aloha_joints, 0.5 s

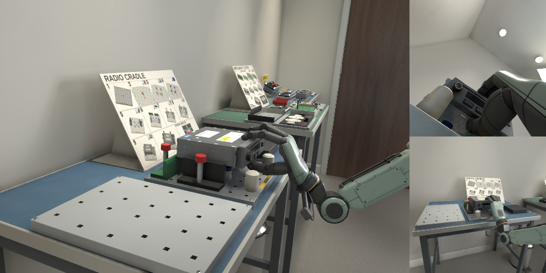R joints 15 9 46 12 76 -14, 627 -188 920, 86 -51 3, -2 3 100, 44, tips 20 21 148, 27 84 150, 5 84 150, -16 84 146. Torso joints 701. Base. Camera 892 618 1157, -18 -95 -24, -98 17 5
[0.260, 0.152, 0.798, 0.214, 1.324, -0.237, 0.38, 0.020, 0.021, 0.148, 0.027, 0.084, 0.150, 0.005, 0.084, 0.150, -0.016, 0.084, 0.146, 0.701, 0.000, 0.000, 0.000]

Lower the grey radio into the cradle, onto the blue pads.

[0.261, 0.183, 0.714, 0.212, 1.375, -0.224, 0.25, 0.022, 0.058, 0.139, 0.027, 0.070, 0.146, 0.006, 0.079, 0.148, -0.016, 0.079, 0.145, 0.702, 0.000, 0.000, 0.000]
